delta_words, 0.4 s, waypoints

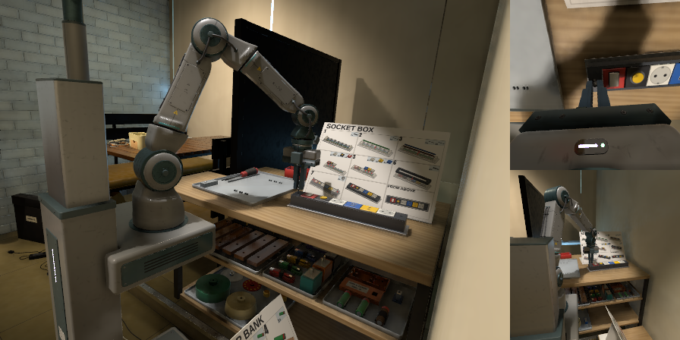R 156 253 914, 0 100 0, 84 0 -54, 8. Base. Camera 323, 1 22 97, 100 -5 0

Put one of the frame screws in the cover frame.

R down 4 close 8
